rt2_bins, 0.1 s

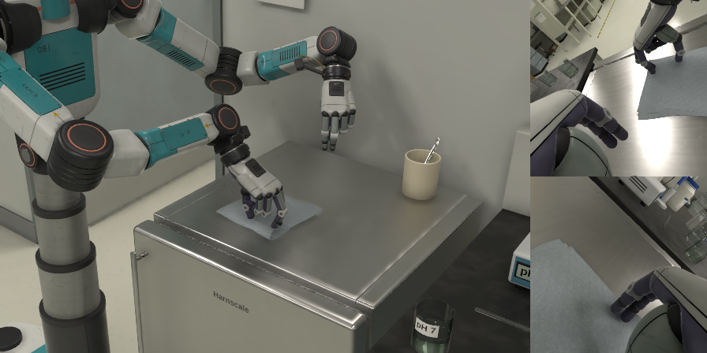R 478 163 19, 0 0 -100, 100 10 0, 48, tips 15 16 122, 24 79 123, 7 79 123, -8 31 78, -18 32 70. L 480 400 118, 0 -1 -100, -58 81 0, 40, tips 15 -20 123, 23 -75 123, 6 -75 123, -8 -31 79, -18 -32 71. Camera 1245 -867 758, -53 72 -45, 80 60 1

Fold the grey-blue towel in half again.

0 128 125 127 129 128 127 122 128 128 128 128 128 128 128 128 128 128 128 128 128 128 128 128 128 128 128 128 128 145 128 128 128 128 128 128 128 128 128 128 128 128 128 128 128
